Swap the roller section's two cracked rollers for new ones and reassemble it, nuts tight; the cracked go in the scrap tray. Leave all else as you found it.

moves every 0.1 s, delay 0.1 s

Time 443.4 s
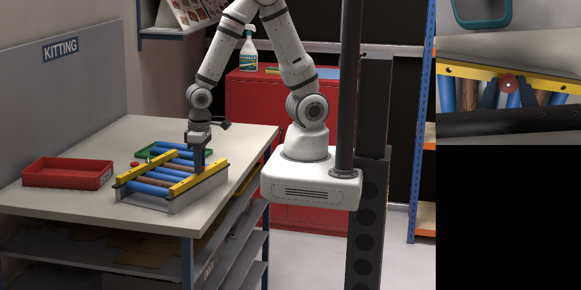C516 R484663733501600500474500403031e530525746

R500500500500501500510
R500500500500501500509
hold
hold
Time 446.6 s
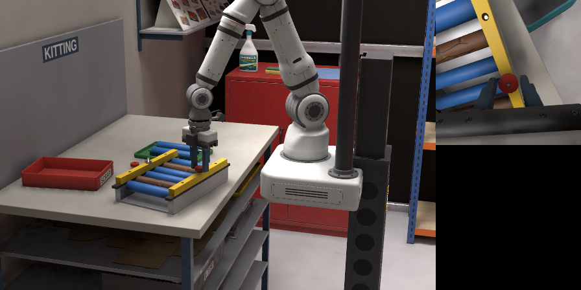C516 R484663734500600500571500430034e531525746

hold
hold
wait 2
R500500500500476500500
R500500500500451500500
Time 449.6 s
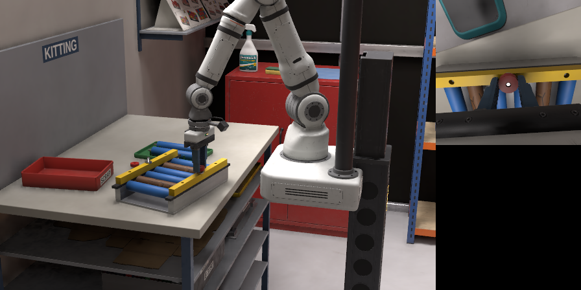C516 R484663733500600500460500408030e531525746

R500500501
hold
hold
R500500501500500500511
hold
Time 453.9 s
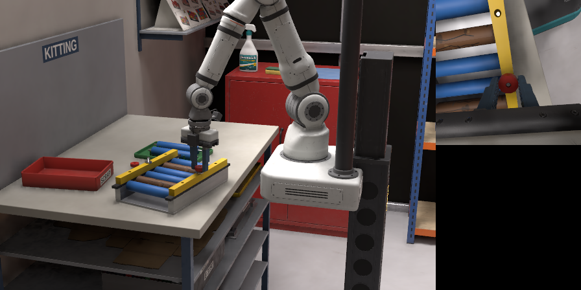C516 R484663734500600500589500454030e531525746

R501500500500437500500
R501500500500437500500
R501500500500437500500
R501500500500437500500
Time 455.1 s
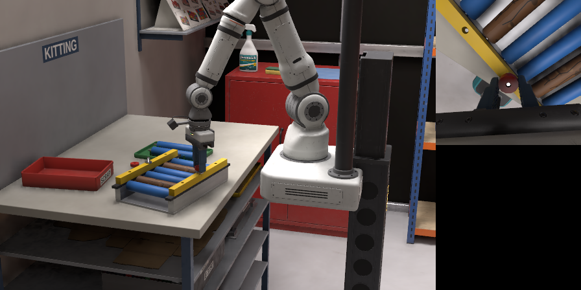C516 R484663733500600500456500590030e531525746

R501499501500436501500
R501499501500437501500
R501499501501437501500
R501499501501437501500
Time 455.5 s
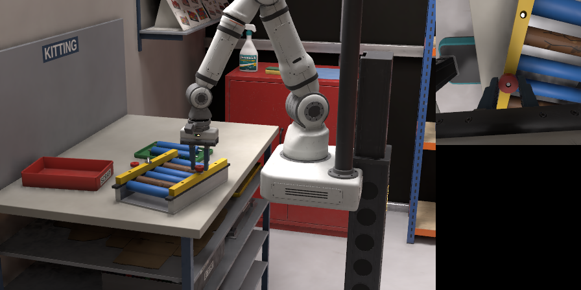C516 R484663733501600499403501523030e531525746

R501499501500437501500
R500499501500437501500
R500499501500437501500
R500499501500441501500
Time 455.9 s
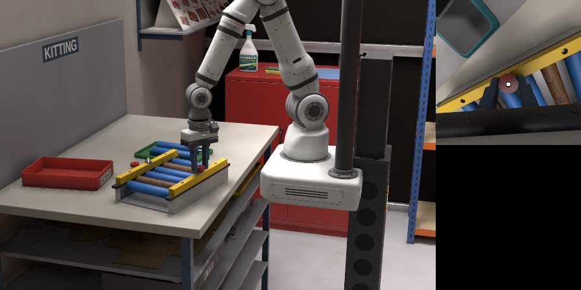C516 R484663733501600500426501432030e531525746

R500499501500461501500
R500500500500483501500
hold
hold
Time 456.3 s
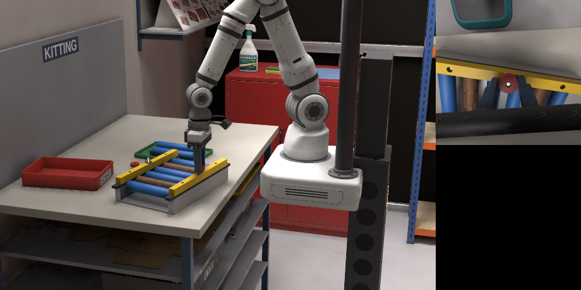C516 R484663733500600500474500403030e531525746

R500500500500501500510
hold
hold
hold
R500499500500504500500
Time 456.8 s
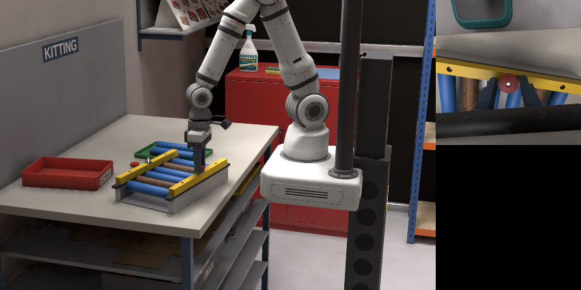C516 R484663733500600500474500403040e531525746

R500499500500524500500
R500500500500546500500
R500500500499560500500
R500500500499563500500
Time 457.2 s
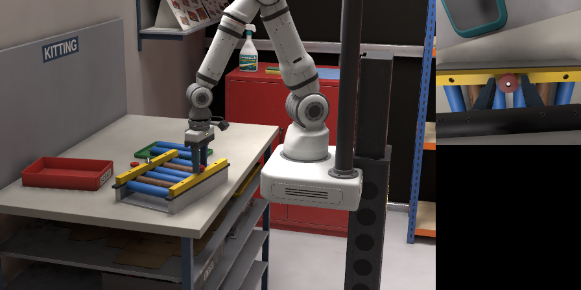C516 R484662733500600500446500416040e531525746

R500499501500563500500
R501500500500563499500
R500500500500563499500
R500500500500563500500
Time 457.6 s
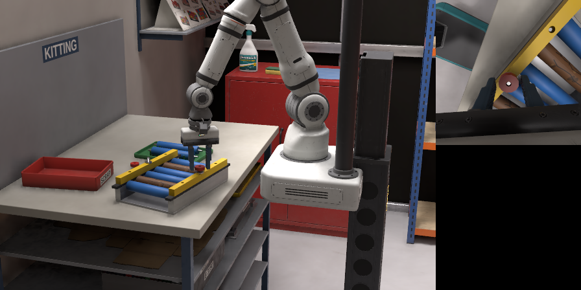C516 R484662734500600500403500476040e531525746

R500500500500563500500
R501500500499563500500
R500500500499563500500
R500500500500563499500
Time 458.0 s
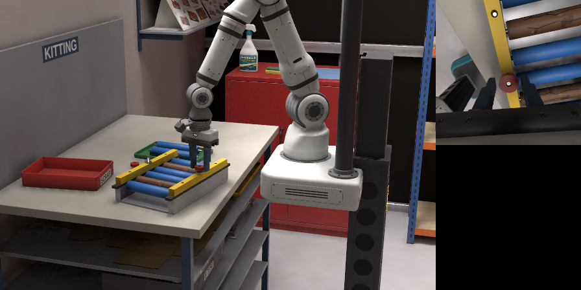C516 R484663734500600500427500568040e531525746

R500499500500563499500
R500500500500563500500
R500500500500563500500
R500500500500563500500
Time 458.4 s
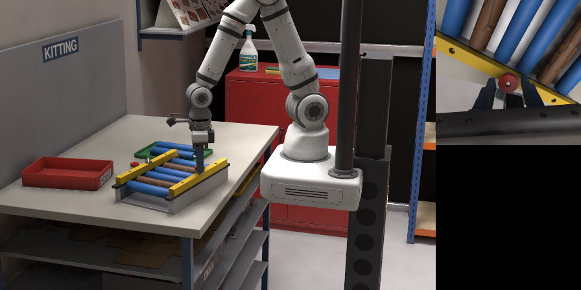C516 R484662734500600500505500600040e531525746

R500500500499563500500
R500500500499563500500
R500499500499563500500
R500499500500562500500
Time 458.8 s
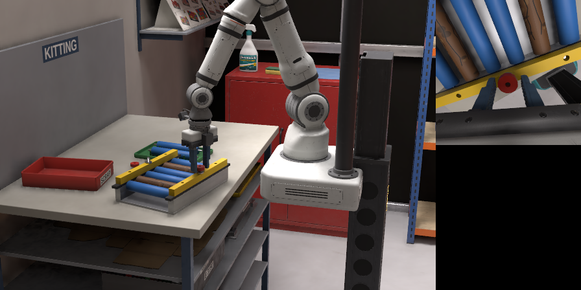C516 R484663734500600500580500560040e531525746

R500500500500562500500
R500500500500563499500
R500500500499563499500
R500500500500559500480
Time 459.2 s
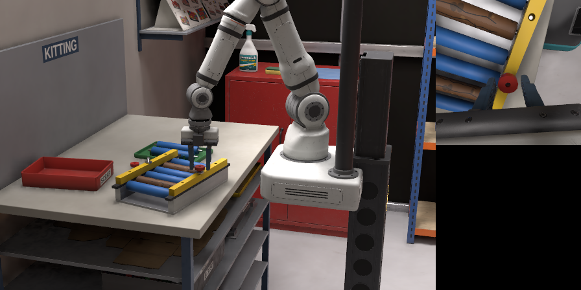C516 R484662734500600500598500478040e531525746

R501500500500539500500
hold
R500500500500503500500
hold
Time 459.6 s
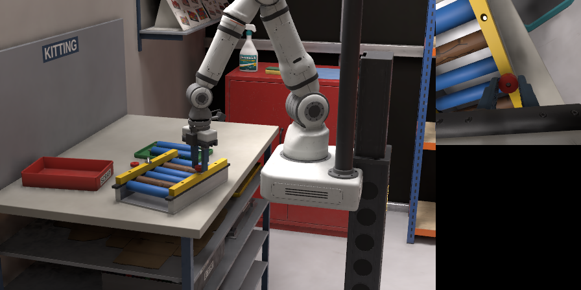C516 R484663734500600500571500429031e531525746

hold
R500500500500476500500
R500500500500453500500
R500500500500440500500
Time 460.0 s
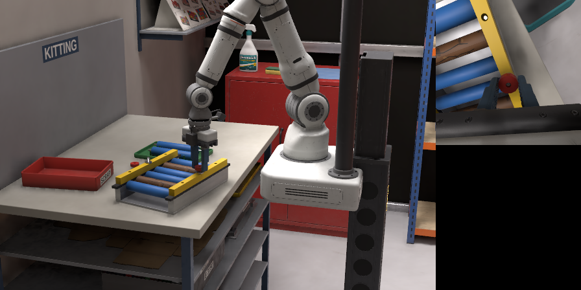C516 R484663734500600500577500437031e531525746

R500500500500439500500
R500500500500439501500
R501500500500439501500
R501500500500439501500
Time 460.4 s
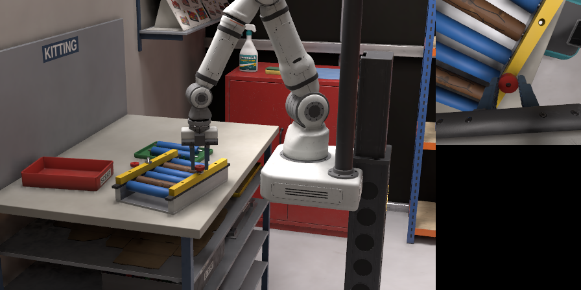C516 R484662734500600500599500515031e531525746

R501500500500438501500
R501499500500438501500
R501499500500439501500
R501499500500439501500
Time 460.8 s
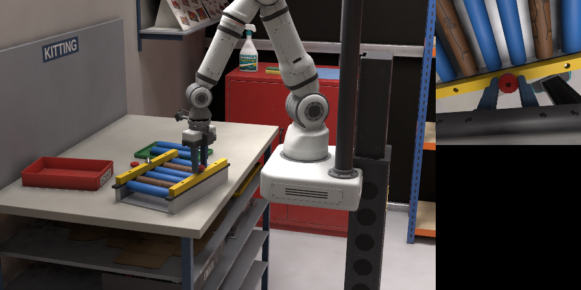C516 R484662734500600500563500578031e531525746

R501499500500439500500
R501499500500438500500
R501499500500439500500
R501499501500439500500
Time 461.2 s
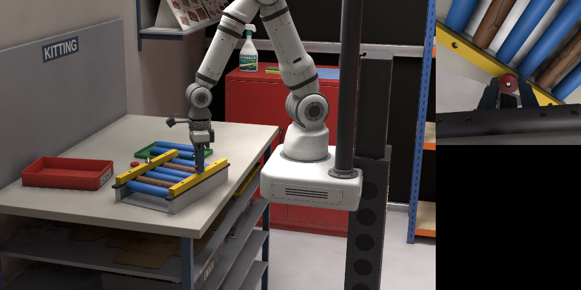C516 R484662733500600500473500596031e531525746

R501499501500439500500
R501499501500438501500
R501499501500438501500
R501499501500439501500
